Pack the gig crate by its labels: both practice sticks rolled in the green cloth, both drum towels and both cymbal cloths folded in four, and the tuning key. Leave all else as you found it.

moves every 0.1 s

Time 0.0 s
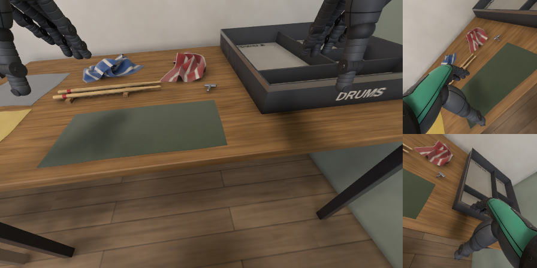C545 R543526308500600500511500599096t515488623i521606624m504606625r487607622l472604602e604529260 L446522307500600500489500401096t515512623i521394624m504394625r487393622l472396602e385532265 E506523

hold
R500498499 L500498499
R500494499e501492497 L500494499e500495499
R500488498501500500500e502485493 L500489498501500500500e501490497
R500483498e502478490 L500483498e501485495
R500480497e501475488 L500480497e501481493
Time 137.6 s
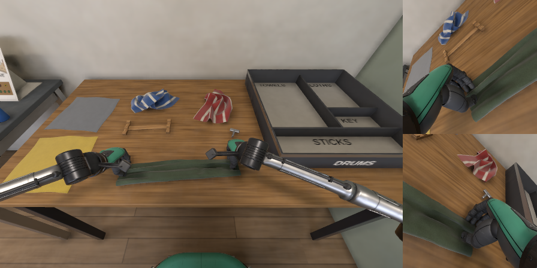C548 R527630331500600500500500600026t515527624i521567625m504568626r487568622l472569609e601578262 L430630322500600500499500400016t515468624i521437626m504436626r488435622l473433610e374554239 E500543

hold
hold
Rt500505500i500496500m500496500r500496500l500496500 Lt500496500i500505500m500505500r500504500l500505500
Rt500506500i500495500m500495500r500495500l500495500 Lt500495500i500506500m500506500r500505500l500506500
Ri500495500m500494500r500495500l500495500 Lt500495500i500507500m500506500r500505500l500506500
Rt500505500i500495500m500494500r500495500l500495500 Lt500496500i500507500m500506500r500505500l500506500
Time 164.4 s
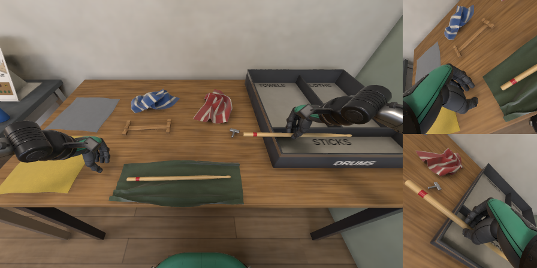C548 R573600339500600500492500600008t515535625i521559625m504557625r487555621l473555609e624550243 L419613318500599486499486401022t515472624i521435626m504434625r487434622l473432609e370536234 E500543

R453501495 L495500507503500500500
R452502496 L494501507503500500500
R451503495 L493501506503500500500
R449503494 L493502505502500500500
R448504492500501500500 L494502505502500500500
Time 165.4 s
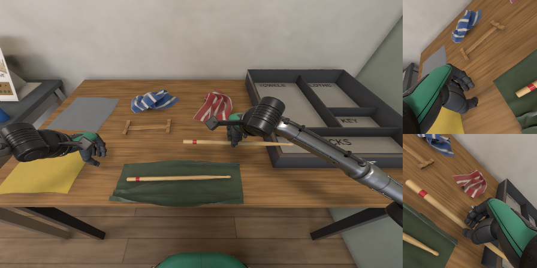C548 R522603333500600500493500600008t515535625i521559625m504557625r487555622l473555609e599575268 L414614324500600495499495400022t515472624i521435626m504434625r487434622l473432609e370536234 E500543

R450505493e462513522 L496501504503500500500
R452506492e463513518 L496502504
R455505492e464511516 L496501503502500500500
R458504493e465508513 L497500503502500500500
R462506493e468507510 L498501502502500500500
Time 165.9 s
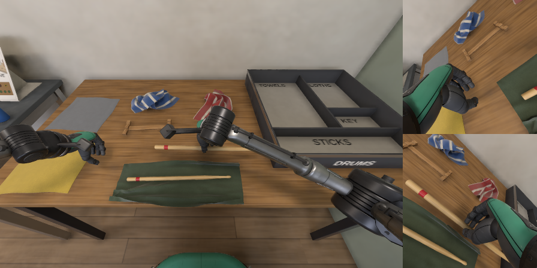C548 R499606329500600500493500600008t515535625i521559625m504557625r487555622l473555609e581580277 L412615326500600499499499400022t515472624i521435626m504434625r487434622l473432609e370536234 E500543

R466506494e471505508 L498500503
R471507494 L498501502
R475507494 L499500502501500500500
R478507494 L500500501
R480508495 L500501500
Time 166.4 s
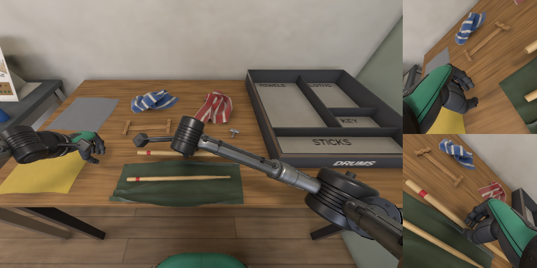C548 R486609327500600500493500600008t515535625i521559625m504557625r487555622l473555609e568583280 L411615327500600500499500400022t515472624i521435626m504434625r487434622l473432609e370536234 E500543

R482510496 L500501500
R483513496
R484515496 L500501500
R485516495
R487515495 L501501499
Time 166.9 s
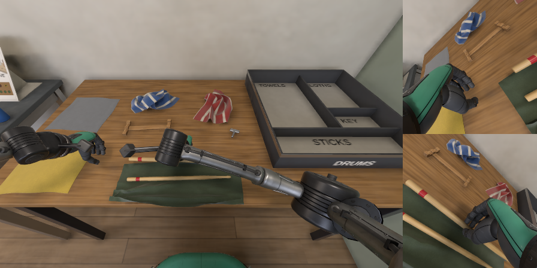C548 R478616325500600500493500600008t515535625i521559625m504557625r487555622l473555609e561585279 L411616327500600500499500400022t515472624i521435626m504434625r487434622l473432609e370537234 E500543

R489516495 L501501499
R491516496
R495517498e497502498 L500501500
R497511498
hold
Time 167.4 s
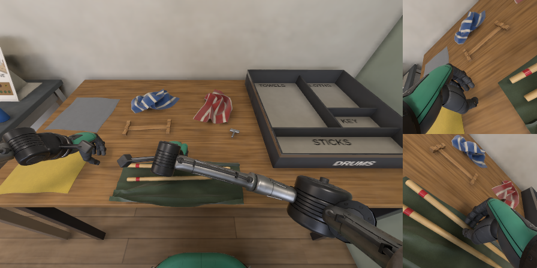C548 R474624323500600500493500600008t515535625i521559625m504557625r487555622l473555609e559587278 L411617327500600500499500400022t515472624i521435626m504434625r487434622l473432609e370537234 E500543

hold
R500499500500501500500t499511496r500498499
hold
hold
R501503500500499500500
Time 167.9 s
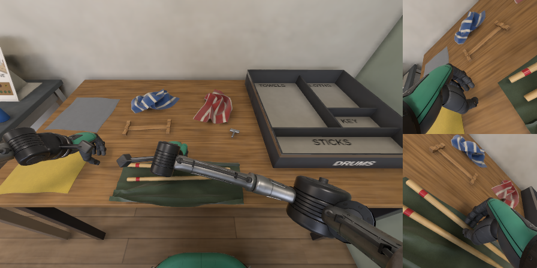C548 R474623323500600500493500600008t515535624i521559625m504557625r487554621l473555609e558587278 L411617327500600500499500400022t515472624i521435626m504434625r487434622l473432609e370537234 E500543

R501505500t499511497r501500500
R501507499500499499500
R500507499500498499500
R500507499
R500507499500498500500
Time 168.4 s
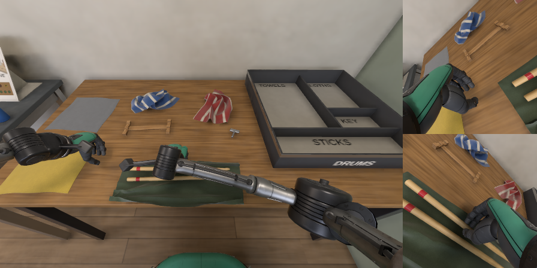C548 R474627323501600500491500600008t515535625i521558625m504557625r488554621l473555609e559587277 L411617327500600500499500400022t515472624i521435626m504434625r487434622l473432609e370537234 E500543

R500506499
R500506500501499500500
R501503500
hold
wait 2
R500500500t500506498i500497499m500497498
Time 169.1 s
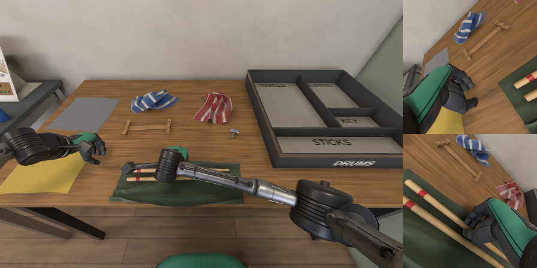C548 R474629323501600501489499599008t515535625i521558625m504557625r488554621l473555609e560588276 L411617327500600500499500400022t515472624i521435626m504434625r487434622l473432609e370537234 E500543

Rt500499500i500499500m500499500
Ri500501500m500501500r500501500l500501500
Rt500499500i500502500m500502500r500502500l500502500
Rt500496500i500504500m500505500r500505500l500505500
Rm500505501r500508500l500506500
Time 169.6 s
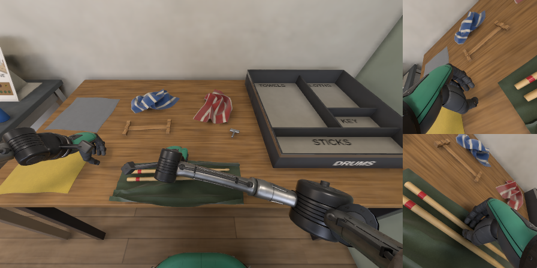C548 R474629323501600501489500599012t515532625i521561625m504559624r488556621l473557609e560588276 L411617327500600500499500400022t515472624i521435626m504434625r487434622l473432609e370537234 E500543

Rt500498500i500502500l500507500
Rl500506500
hold
hold
R500494499
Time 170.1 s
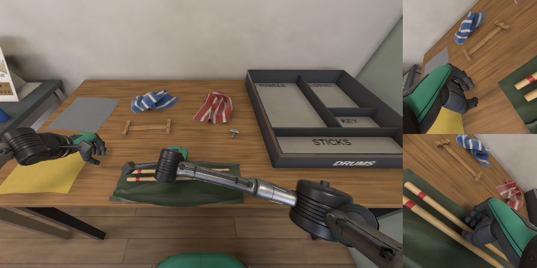C548 R474629323501600501489500599017t515530625i521562625m504562625r488563621l473565609e560588276 L411617327500600500499500400022t515472624i521435626m504434625r487434622l473432609e370537234 E500543

R500489499l499500500
R500485500
R500487500t500501500
R500491500
hold
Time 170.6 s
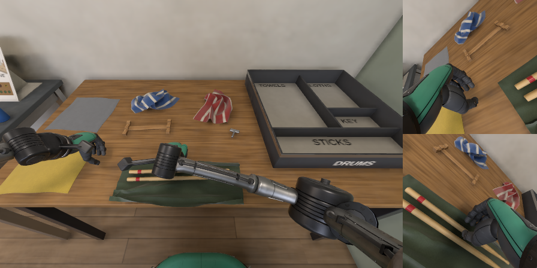C548 R474624323501600501489499599017t515531625i521562625m504562625r488563621l472565609e559587277 L411617327500600500499500400022t515472624i521435626m504434625r487434622l473432609e370537234 E500543

hold
hold
R513494503500501500500t500496500i500504500m500504500r499504501l500503500 L506501500t500501500i500499500m500499500r500499500l500499500
R526488505500503500500e521496502 L512503500
R535486506500504501500r500503500e528495500 L515503500
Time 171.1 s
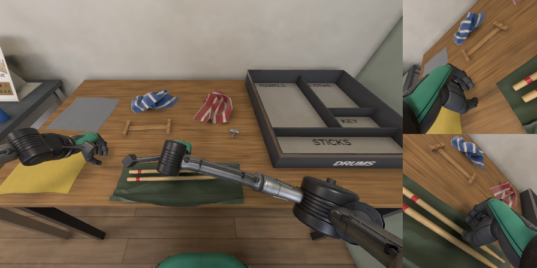C548 R478622323501600501490499600020t515529625i521565625m504564625r488565622l472567609e563586277 L413617327500600500499500400023t515472624i521435626m504434625r487434622l473432609e371539235 E500543

R535489505499504501500l500501500e528495497 L515502501
R535492504499504501500e528496494 L514502500
R535495504500503500500 L514504500
R536498503500502500500 L513505499
R537499504500502500500 L513504500
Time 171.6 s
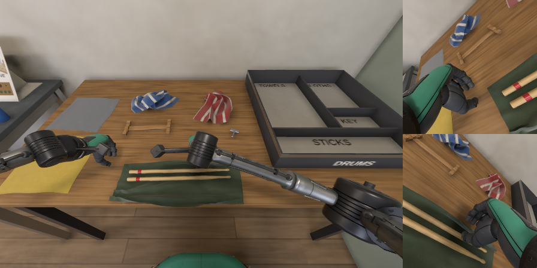C548 R497618326500600501497499600024t515527625i521566625m504566625r488567621l472569609e578585274 L420619327500600500499500400024t515473624i521434626m504434625r487433622l473431609e372545237 E500543

R539500504 L513503500
R540501505500502499500 L513503500
R540502505e532489487 L512503498
R540504504e533487485 L511503498
R542506504500501500500e533486482 L511503497
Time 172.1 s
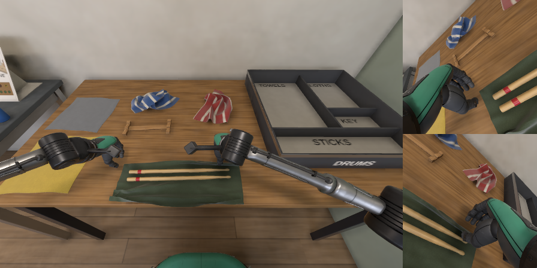C548 R514618328500600501499499600024t515527625i521566625m504566625r488567621l472569609e594580267 L426621327500600500499500400024t515473624i521434626m504434625r487433622l473431609e373550239 E500543

R540508503e530487481 L510502498
R527506502 L506501498
R511502500
L500500501
hold
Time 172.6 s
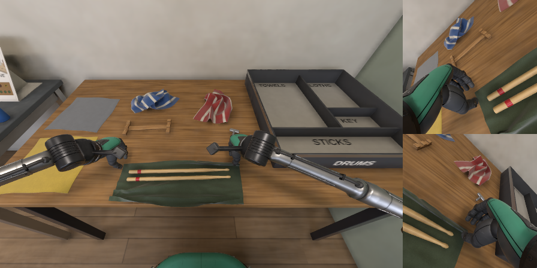C548 R528621329500600500500500600024t515527625i521566625m504566625r488567621l472569609e603576262 L429621326500600500499500400024t515473624i521434626m504434625r487433622l473431609e373552240 E500543

hold
R501505501t500503500m500499500r500498500l500498500 L500505500t500498500i500502500r500502500l500502500
R501510501t501507498i500498499m500498499 L500510500t501492498i500504499m500502499
R501513500t500502500i500498500m500498500 L500513500t500498500i500502500m500501500r500502500e501503502
R501513499t500502500i500499500 L499511500t500494499i500504499m500502500
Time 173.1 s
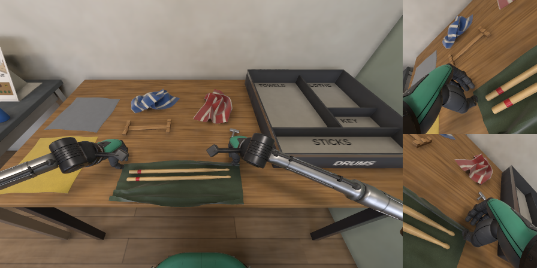C548 R528624329500600500500500600018t515532624i521565625m504565625r488565621l472567609e602577261 L429625327500600500499500400017t516468624i521437625m504435625r487435622l473433609e374554240 E500543

R502513499t500505499i500498500m500499500 L499511501t501490497i500506498m500503499
R502512500t500499500i500499500 L500512501t500502500i500499500m500501500
R502512501 L501512501
R502512501 L500511501t499507502
R501508500 L501507501
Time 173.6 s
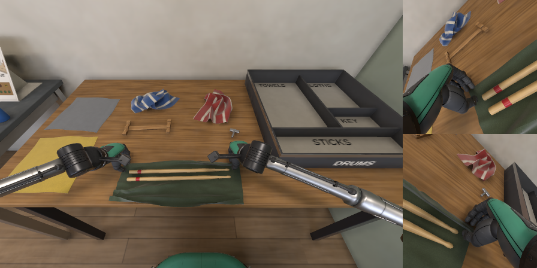C548 R529630329500600500500500600018t515531624i521564625m504564625r488565621l472567609e602579259 L429631327500600500499500400018t515469624i521437625m504436625r488436622l473433609e375557241 E500543

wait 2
Rt500499500
Li500499500
Rt500503500i500496500m500495500r500496500l500494500 L499501499t500496500i500504500m500504500r500505500l500505500
R500500500 L500501498
Ri500496500m500495500r500496500l500494500 L500501497t500496500m500504500r500505500l500505500
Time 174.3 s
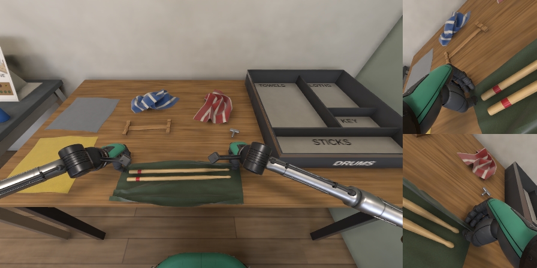C548 R529631329500600500500500600013t515532624i521561625m504560625r488562621l472562609e602579259 L429631327500600500499500400013t515468624i521440625m504439625r487439622l473437609e375557241 E500543

R500500500t500503500i500496500m500495500r500496500l500494500 L500501497t500496500i500504500m500504500r500505500l500505500
Rt500503500i500496500m500495500r500496500l500494500 L500501497t501496500i500504500m500504500r500505500
Rt500504500i500496500m500495500r500495500l500494500 L500501497t501496500i500504500m500504500r500505500l500505500
Rt500504500i500496500m500495500r500495500l500494500 L500501496t501496500i500504500m500505500r500505500l500505500
R499500500t500504500i500495500m500495500r500495500l500494500 L500501496t500496500i500505500m500505500r500505500l500505500
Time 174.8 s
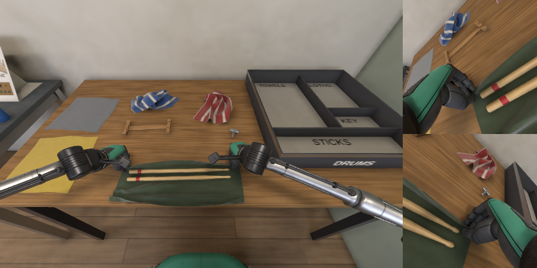C548 R529631329500600500500500600003t515536624i521556625m504553625r488556622l472554610e602579259 L429631326500600500499500400004t515463624i521444625m504444625r487446622l473443609e375556240 E500543

Rt500504500i500495500m500495500r500495500 Lt500495500i500506500m500505500r500505500l500505500
Rt500505500i500495500m500496500r500495500 Lt500494500i500507499m500505500r500505500l500505500
Rt500505500i500494499r500495500 Lt500492499i500502499m500505500
Rt500507499 L499502499i500500499
R500501500t500506498m501497499 Lt501492498i500506498m500502499
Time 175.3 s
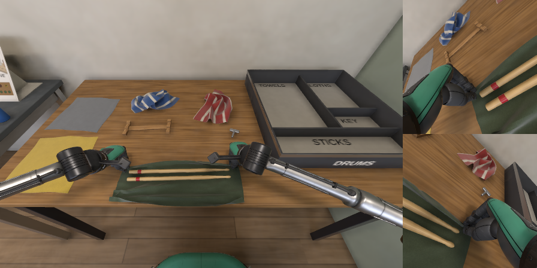C548 R528631329500600501500499600000t515539626i522552626m503548626r488547622l472549610e602579259 L429631325500600501499501400000t515460626i521448626m504451626r487453622l473451609e374556240 E500543

Rt501511496i499493497m501496498 Lt501487496i499509497m501503498
R501500501t501518493i498489496m501494497 L499501501t502480492i499513495m501505497
R501498502t502526490i498486494m501493496 L499500502t503475489i498515493m501507496
R501497503 L500499503
R500496504 L500497504i499516494
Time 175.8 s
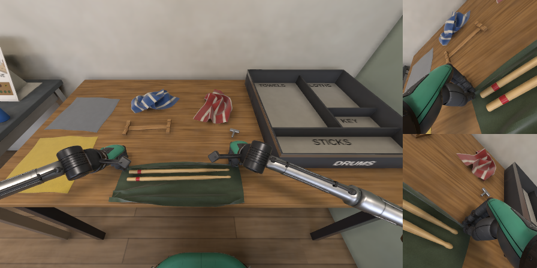C548 R529630329500600500500500600000t516541625i525550626m505549626r488547622l472549610e602579259 L429631326500600500499500400000t512459625i518447626m504451626r487454622l473451609e375556240 E500543

R500497505t502524490 L500497504
R500498505 L500498505
R500499505 L500499506
R500499507 L500499507
R500499508 L501499509t503482492
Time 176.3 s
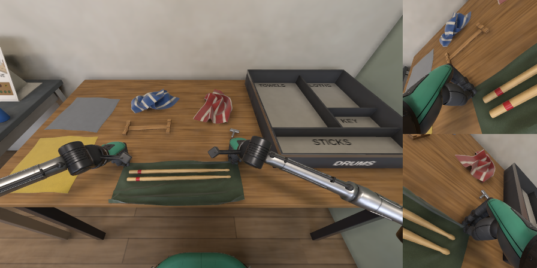C548 R529629333500600500500500600000t516541625i525550626m505549626r488547622l472549610e601578261 L429630329500600500499500400000t514453623i521452625m504451625r487454622l473451609e375557241 E500543

R500499509 L501499511
R500500511 L501499513
R499500513 L500499513
R500500514 L501500514
R500499513 L500500514
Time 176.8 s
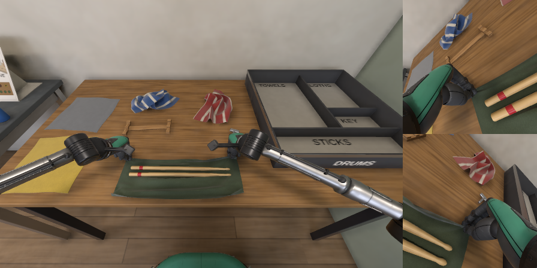C548 R529629338500600500500500600000t516541625i525550626m505549626r488547622l472549610e599579263 L430630335500600500499500400000t514453623i521453624m504451625r487454622l473451609e378561245 E500543

R500499513 L500500514
R500498512 L500499514
R500499511 L501499513
R500499510 L500500512
R499500509e497497506 L500499510
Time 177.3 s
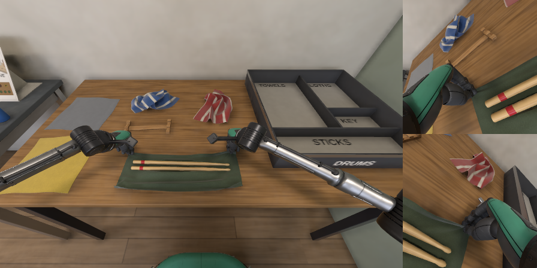C548 R529629344500600500500500600000t516541625i525550626m505549626r488547622l472549610e597579266 L430630341500600500499500400000t514452623i521454624m504451625r487454622l473451609e380565249 E500543

R500499507 L500499508
R500498505 L500498506
R500497504 L500497504
R500495504 L500495503
R500494504 L500494502
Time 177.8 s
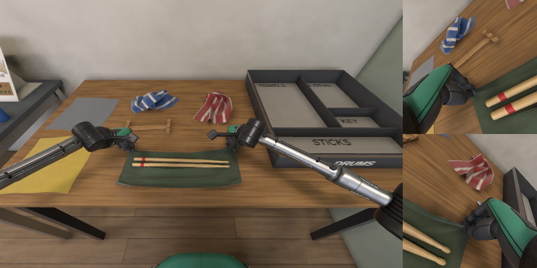C548 R529628347500600500500500600000t516541625i525550626m505549626r488547622l472549610e596578268 L430628345500600500499500400000t513452623i521454624m504450626r487454622l473451609e382566250 E500543

R500493502 L500493502
R500493501 L499493501
L499495501
hold
hold
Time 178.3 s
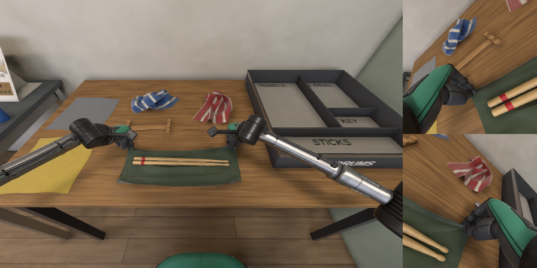C548 R529626347500600500500500600000t516541625i525550626m505549626r488547622l472549610e596577269 L430626345500600500499500400000t513452623i521454624m504450626r487454622l473451609e381565251 E500543

hold
hold
hold
hold
hold
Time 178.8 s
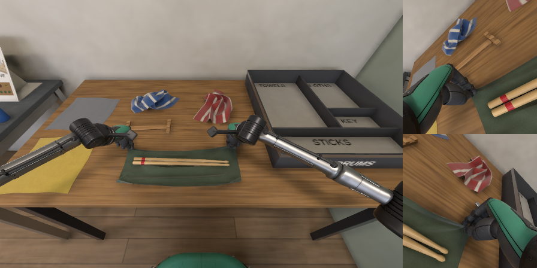C548 R529626347500600500500500600000t516541625i525550626m505549626r488547622l472549610e596577269 L430626345500600500499500400000t513452623i521454624m504450626r487454622l473451609e381565251 E500543

hold
R500499500
hold
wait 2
R501498499501500500500 L500497499501500500500
R502496497503500500500 L499495497503500500500
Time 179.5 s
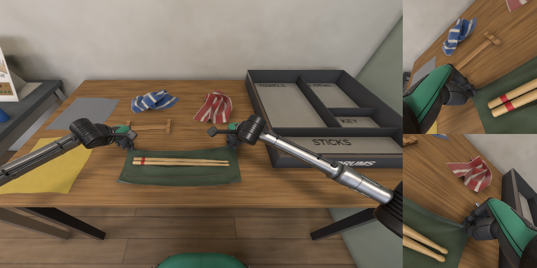C548 R529625347500600501500499600000t516541625i525550626m505549626r488547622l472549610e596577269 L430626345500600501499501400000t513452623i521454624m504450626r487454622l473451609e381565250 E500543

R503495496504500500500 L498495496504500500500
R503495495504500500500 L498496495504500500500
R502496495504500500500 L498496495504500500500
R501497494504500500500 L497497495505500500500
R501498494504500500500 L498498494504500500500
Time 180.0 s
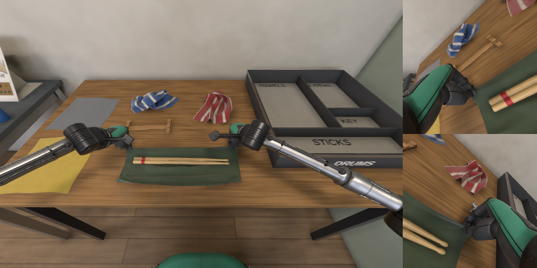C548 R530623345500600508500492600000t516541625i525550626m505549626r488547622l472549610e599577266 L429624343500600508499508400000t513452623i521454624m504450626r487454622l473451609e379563247 E500543

R501498493504500500500 L498498493504500500500
R501498491504500500500 L499498492504500500500
R501499490505500500500 L500498492505500500500
R501499489505500500500 L500498491504500500500
R501499489504500500500 L500499490504500500500
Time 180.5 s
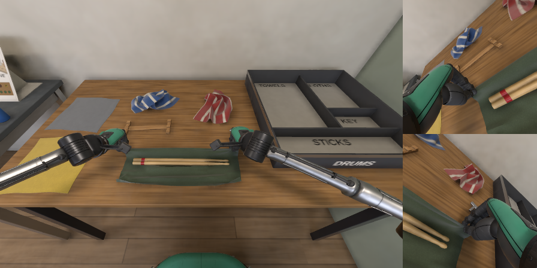C548 R530623342500599515500485599000t516541625i525550626m505549626r488547622l472549610e602577262 L428623340500599515499515401000t513452623i521454624m504450626r487454622l473451609e376559242 E500543

R501499489504500500500 L500499490504500500500
R500500489504500500500 L500500490504500500500
R500500492 L500499494503500500500
hold
hold
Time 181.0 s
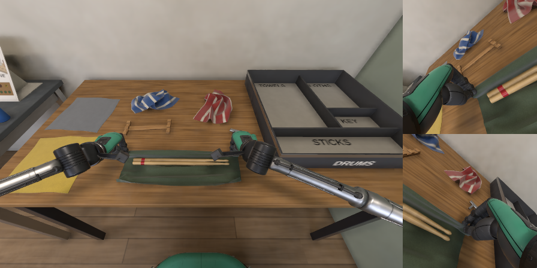C548 R530622337500598521500479598000t516541625i525550626m505549626r488547622l472549610e604578258 L428623336500598521499521402000t513452623i521454624m504450626r487454622l473451609e375557239 E500543

hold
hold
hold
R500500496503500500500 L499500497503499500500
R500501492506500500500 L499501494506500500500
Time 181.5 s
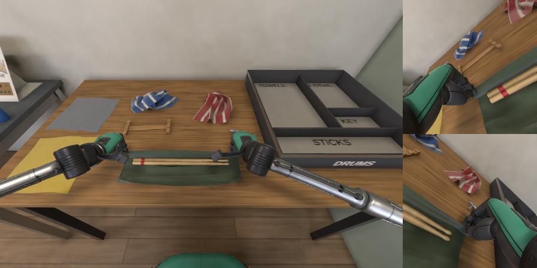C548 R530622336500597523500477597000t516541625i525550626m505549626r488547622l472549610e604578258 L428623336500597523500523403000t513452623i521454624m504450626r487454622l473451609e375557239 E500543

R500502489508500500500 L499502491507500500500
R500501490508500500500 L499502491508500500500
R500502490508500500500 L499502492508500500500
R501503491507500500500 L500503492508500500500
R501503491507500500500e504500493 L500503493507500500500
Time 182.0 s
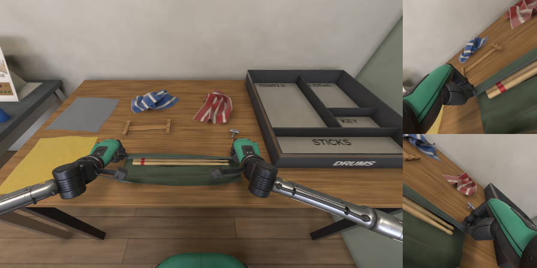C548 R530623332500594535500465594000t516541625i525550626m505549626r488547622l472549610e606579252 L428624332500593536500536407000t513452623i521454624m504450626r487454622l473451609e373554235 E500543

R501502492507500500500 L500503493507500500500
R501502493508500500500 L500503493507500500500
R500503493508500500500 L500503493508500500500
R500504492508500500500 L500503493508500500500
R500504492507500500500 L500503493508500500500
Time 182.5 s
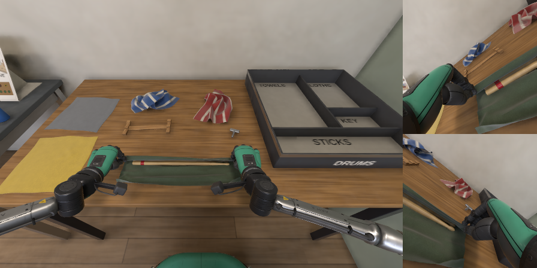C548 R530624329500588548500452588000t516541625i525550626m505549626r488547622l472549610e607580248 L428625329500588548499548412000t513451622i521454624m504450626r487454622l473451609e373555232 E500543

R501505492507500500500 L499504494507500500500
R500505493508500500500 L499505494507500500500
R500505494508500500500 L500506494507500500500
R500505494507500500500 L500505495507500500500
R500503496 L500503497e501503500
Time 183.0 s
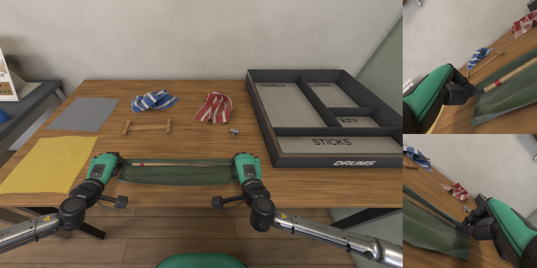C548 R530626326500581558500442581000t516541625i525550626m505549626r488547622l472549610e607582244 L428627327500581558499558419000t513451622i521454624m504450626r487454622l473451609e374557229 E500543

R500501498 L500501499502500500500
hold
hold
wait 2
R500499499t502523490 L500499498t504485493i498510496r500499500
R500499498t501515494i495492497m499497497r499504500l499504500 L500499497t504493496i499504498m500503497r500495500l499496500
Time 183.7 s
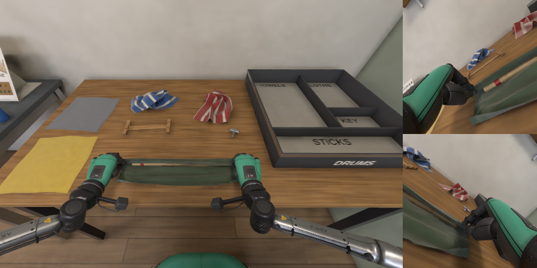C548 R530626326500581558500442581000t516541625i525550626m505549626r488547622l472549610e607582244 L428627326500581559499559419000t513451622i521454624m504450626r487453622l473451609e374557230 E500543

R501499497t500501497i496503499m499508499r499511501l499510500 L500499497t503507501i500492501m500492501r500492500l498489501
R501498496t500490499i498512500m500510498r500514500l501512500 L501498497t503517502i501486502m500488501r499482502l499487500
R500496496t501488500i499512499m501513500r501509500l500510500 L500497496499500500500t503518503i501484502m500491500r500487500l501489500
R500495495498500500500i499511499r501507500l500506500 L500496495498500500500i500487501m500494498l501493499
R500494495496500500500t500496501i499504500r500504500l500505500 L500493496495500500500i500494500m500497499
